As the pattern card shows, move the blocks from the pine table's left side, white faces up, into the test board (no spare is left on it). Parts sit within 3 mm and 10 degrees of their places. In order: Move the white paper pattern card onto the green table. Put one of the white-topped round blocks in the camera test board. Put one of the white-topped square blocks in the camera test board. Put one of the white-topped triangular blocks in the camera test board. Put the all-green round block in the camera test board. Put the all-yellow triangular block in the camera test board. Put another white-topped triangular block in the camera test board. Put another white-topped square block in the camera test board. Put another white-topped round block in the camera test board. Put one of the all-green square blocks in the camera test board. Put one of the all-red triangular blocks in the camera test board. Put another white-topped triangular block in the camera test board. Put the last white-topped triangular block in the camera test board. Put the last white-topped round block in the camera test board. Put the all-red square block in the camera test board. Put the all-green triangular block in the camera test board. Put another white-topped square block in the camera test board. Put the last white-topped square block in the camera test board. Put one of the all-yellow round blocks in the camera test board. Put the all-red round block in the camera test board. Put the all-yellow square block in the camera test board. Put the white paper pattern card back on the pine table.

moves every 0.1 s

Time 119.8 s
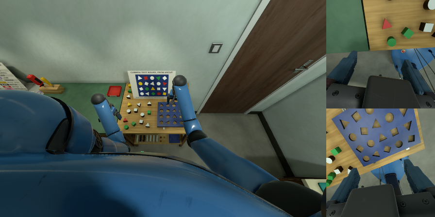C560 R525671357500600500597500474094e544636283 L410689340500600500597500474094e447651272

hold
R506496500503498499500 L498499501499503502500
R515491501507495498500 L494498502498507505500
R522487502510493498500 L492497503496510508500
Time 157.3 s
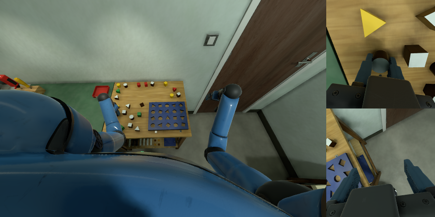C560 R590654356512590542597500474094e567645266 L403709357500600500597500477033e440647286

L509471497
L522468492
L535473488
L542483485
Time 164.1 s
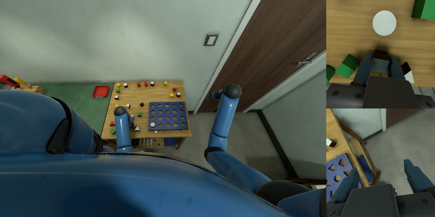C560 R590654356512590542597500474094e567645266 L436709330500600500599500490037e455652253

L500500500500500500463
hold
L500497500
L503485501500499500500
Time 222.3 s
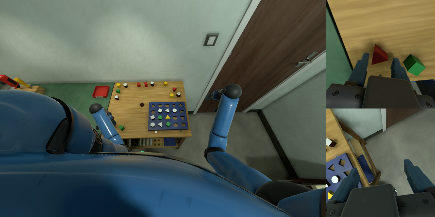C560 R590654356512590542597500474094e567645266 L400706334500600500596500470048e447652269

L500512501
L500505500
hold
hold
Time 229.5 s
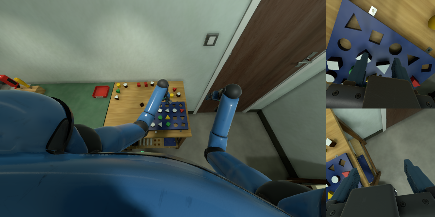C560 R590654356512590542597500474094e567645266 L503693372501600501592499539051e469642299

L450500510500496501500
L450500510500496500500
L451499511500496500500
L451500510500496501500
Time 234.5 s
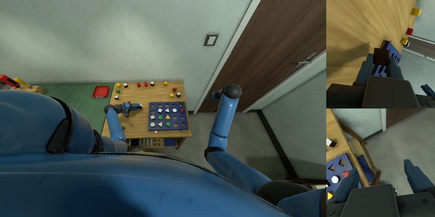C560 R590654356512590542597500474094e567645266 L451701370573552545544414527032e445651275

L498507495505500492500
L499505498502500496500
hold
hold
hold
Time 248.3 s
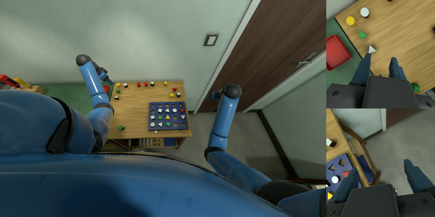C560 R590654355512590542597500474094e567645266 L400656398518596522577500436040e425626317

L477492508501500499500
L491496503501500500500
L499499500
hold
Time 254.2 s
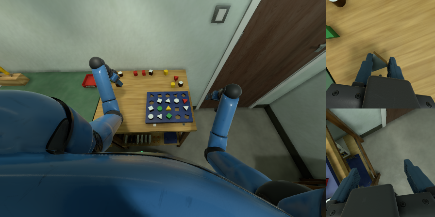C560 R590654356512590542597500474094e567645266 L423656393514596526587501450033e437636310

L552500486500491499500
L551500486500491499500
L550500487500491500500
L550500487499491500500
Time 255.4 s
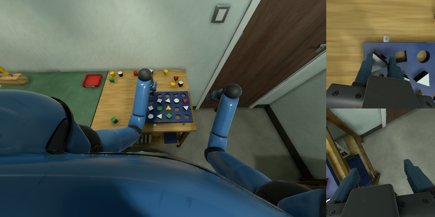C560 R590654356512590542597500474094e566645266 L481659377504595529599500485033e462645294

hold
hold
L500508500499500500500
L501516500498500500500
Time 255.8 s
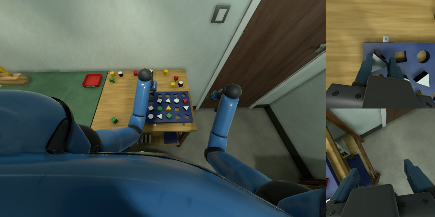C560 R590654356512590542597500474094e567645266 L482661377505596529599500485033e462645294

L500517500
L500514500
L500511500
L500509500
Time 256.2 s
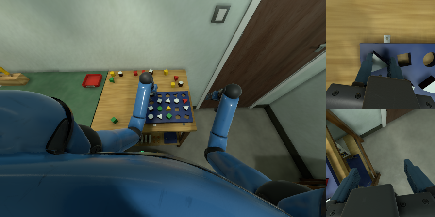C560 R590654356512590542597500474094e567645266 L482668377505596528599499485033e462646291

L500505500
hold
hold
L500500499500500500510
L500500499500500500507
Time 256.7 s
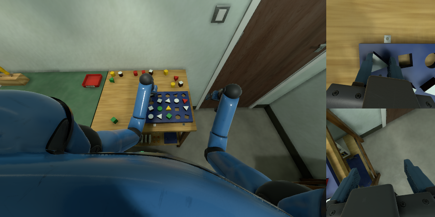C560 R590654356512590542597500474094e567645266 L482669377505596528599500485033e461647291

hold
L500500500
hold
hold
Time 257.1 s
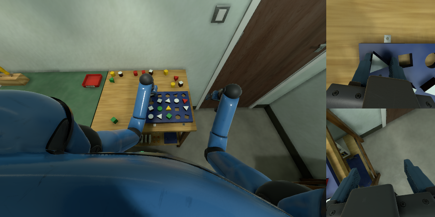C560 R590654356512590542597500474094e567645266 L482669377505596528599500485040e461647291

L500491500
L500475500
L491473508501499500500
L475487521502498499500
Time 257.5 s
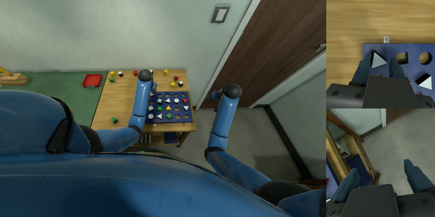C560 R590654356512590542597500474094e567645266 L480661379504596529599500486040e462645295

L463497531503498499509
L460500533504497500500
L461499533504497500500
L461499533504498500500
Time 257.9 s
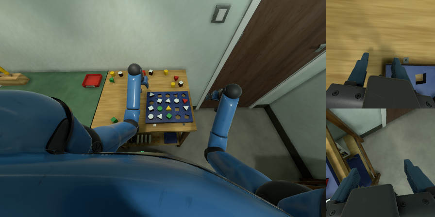C560 R590654355512590542597500474094e567645266 L466661391504594533599499489049e457642302

L461499533505497500500
L461499532505497500500
L461499532504497500500
L461499533504497500500
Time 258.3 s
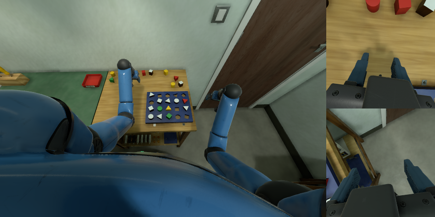C560 R590654356512590542597500474094e567645266 L446660408503592539600499494049e450637311

L461499533505498500500
L461499533505498501500
L461499533504497501500
L462499532504497500500
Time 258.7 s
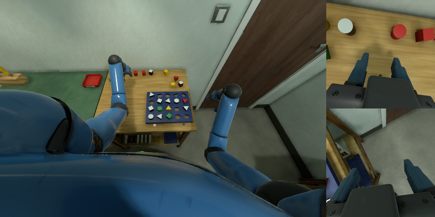C560 R590654356512590542597500474094e567645266 L429660422501590544600500497049e442628320

L461499532505497500500
L461498533505497501500
L466500529504498501500
L474503522503498500500
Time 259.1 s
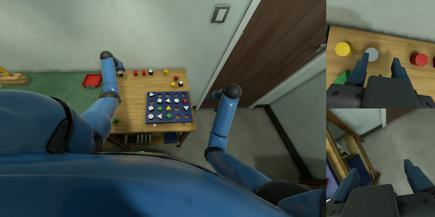C560 R590654356512590542597500474094e567645266 L412660436500587550600500501049e434615330

L484504513
L494501506
L499499501501500501500
hold
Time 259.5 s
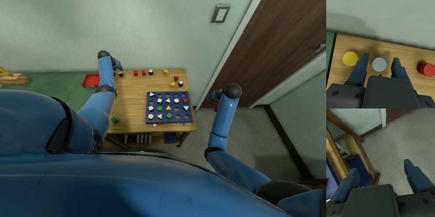C560 R590654356512590542597500474094e567645266 L408661440499586551600500502049e431610333

hold
L501513500
L501524499
L501521499
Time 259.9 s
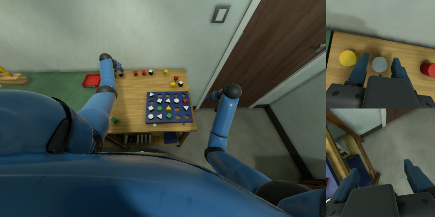C560 R590654356512590542597500474094e567645266 L408667440499586551600500502049e432610333

L501512500
L500505500
hold
hold
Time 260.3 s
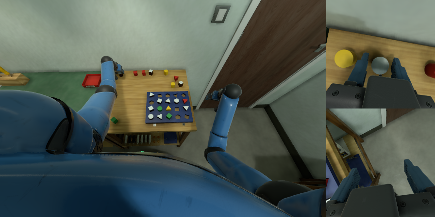C560 R590654356512590542597500474094e567645266 L408670440499586551600500502049e431610334

L500500500500500500460
L500500500500500500460
L501499500500500500460
hold
L500500499
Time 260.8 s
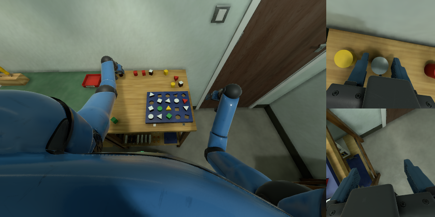C560 R590654356512590542597500474094e567645266 L408670440499586551600500502049e432610334

hold
L500500500500500500460
L500499500500500500466
L501497500
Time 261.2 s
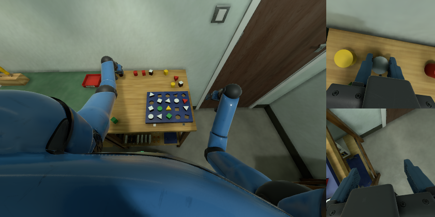C560 R590654356512590542597500474094e567645266 L408670440499586551600500502033e432610334

L504484498
L509471494
L521468487
L532472481
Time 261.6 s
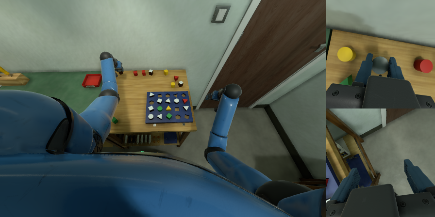C560 R590654356512590542597500474094e567645266 L413660437499586551600500502033e435616330

L539483477
L543493475
L545499475
L545500475
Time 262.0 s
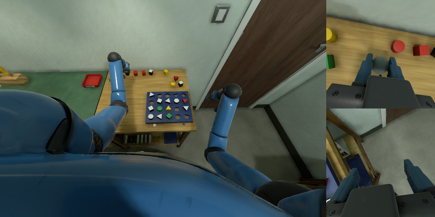C560 R590654356512590542597500474094e567645266 L431655426498586552600501503033e444628320

L545500474
L544500474
L544501474
L545501474
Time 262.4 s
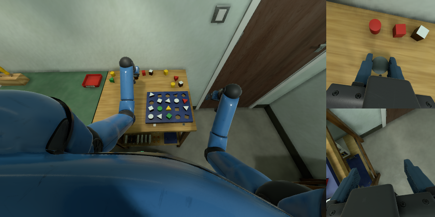C560 R590654356512590542597500474094e567645266 L451655415498586552600500503033e453637311

L545500474
L544500475
L544500475
L544500475
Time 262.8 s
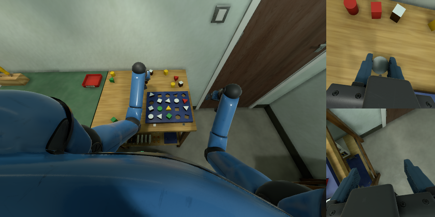C560 R590654356512590542597500474094e567645266 L468655405498586552600500503033e460641303

L544501474
L544500474
L543500474
L543500475
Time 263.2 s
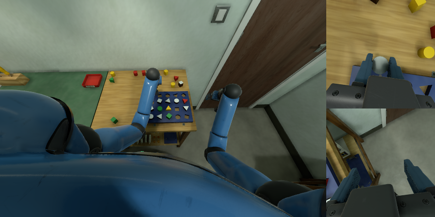C560 R590654356512590542597500474094e567645266 L490655392498586552600500503033e467644296

L544501475
L543502475
L534506480
L524510486
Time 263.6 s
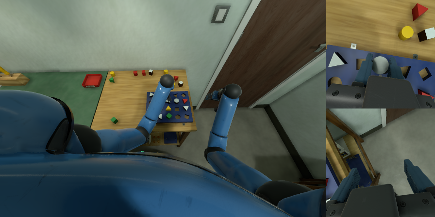C560 R590654356512590542597500474094e566645266 L508657381498586552600501503033e472645291

L512507492
L503502498
L500500500500500499500
L500499500
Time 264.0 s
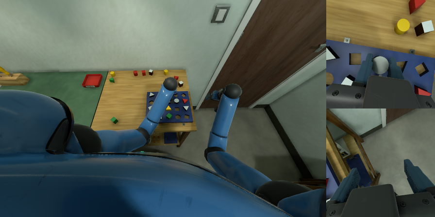C560 R590654356512590542597500474094e567645266 L512659379499586551600500503033e473645290

L500500500
L500508501499500500500
L500515501
L500516500499500500500
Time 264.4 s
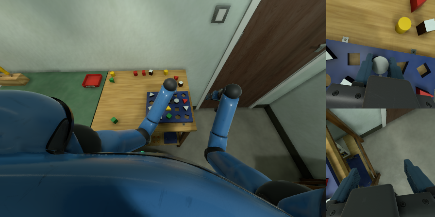C560 R590654356512590542597500474094e567645266 L511662379499586550600500503033e473645289

L500513500
L500511500
L500510499
L500506499
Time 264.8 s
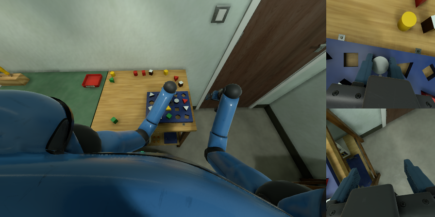C560 R590654356512590542597500474094e567645266 L512668379499587550600500503033e472646288

hold
hold
L500500500500500500510
L500500500500500500507
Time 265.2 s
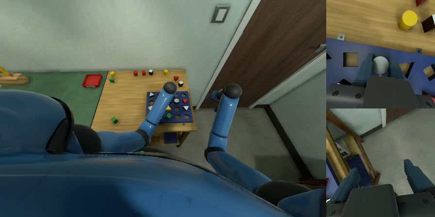C560 R590654356512590542597500474094e567645266 L512668379499586550600500503033e472646287

hold
hold
L500491500
L500476500
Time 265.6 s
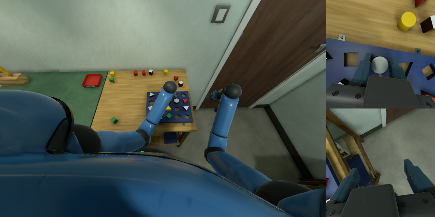C560 R590654356512590542597500474094e567645266 L512665379499586550600500503040e472646288

L492474509499499500500
L479487524498498500500
L472497534498497500503
L469500538499496500500
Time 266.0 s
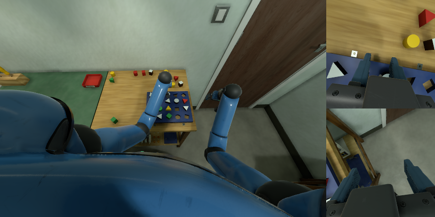C560 R590654356512590542597500474094e567645266 L502660391497588548600500506040e472643296

L468500537499496500500
L468499536498496500500
L469499536498496500500
L469499537499496500500
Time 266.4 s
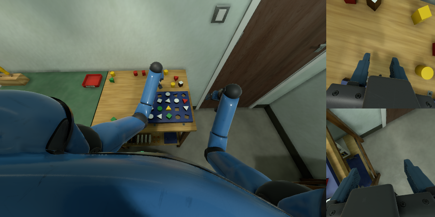C560 R590654356512590542597500474094e567645266 L488660408494589545599500513043e469637308

L469500537499496500500
L469500537499496499500
L468499537499496499500
L468499537499497500500
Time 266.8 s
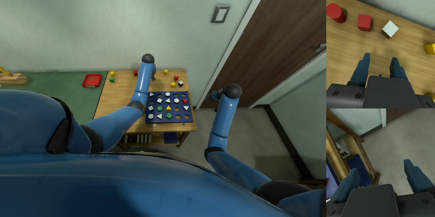C560 R590654356512590542597500474094e567645266 L474660424492590543598499518043e465628321

L469499537498497500500
L470499536498496500500
L473501532499496500500
L479504525
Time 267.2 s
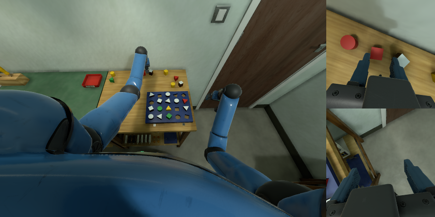C560 R590654355512590542597500474094e567645266 L461661439490591539597500524043e460611335

L488503516500499500500
L496501506
hold
hold
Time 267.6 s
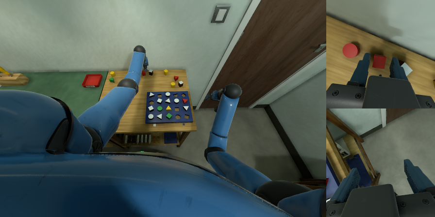C560 R590654356512590542597500474094e567645266 L459662442490591539597500524043e459605339

hold
L500500500
L500502500
L500511499
L500520499
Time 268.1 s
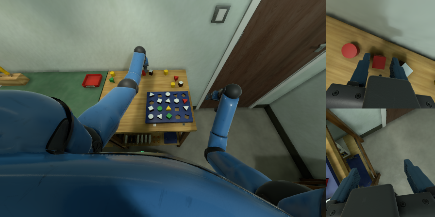C560 R590654356512590542597500474094e567645266 L459664442490591539597500524043e459605339

L500519500
L500512500
L500505500
hold
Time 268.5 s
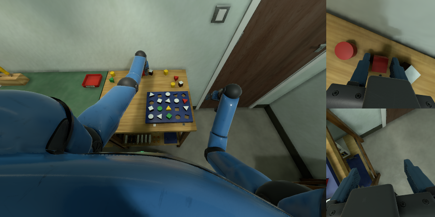C560 R590654355512590542597500474094e567645266 L459670442490591539597500524043e459603340

hold
L500500499500500500460
L500500499500500500460
L500499500500500500460
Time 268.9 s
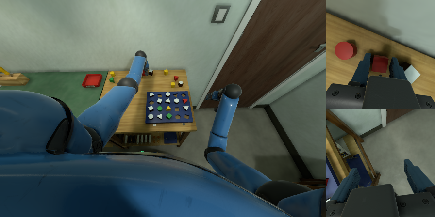C560 R590654356512590542597500474094e567645266 L459670442490591539597500524034e459604340

L500499500500500500466
hold
hold
L500497500
L502484497
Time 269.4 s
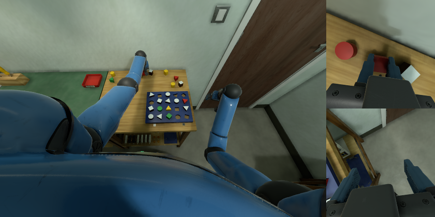C560 R590654356512590542597500474094e567645266 L459670442490591539597500524028e459604340

L505472491
L511470480
L516474470
L521483463500501500500
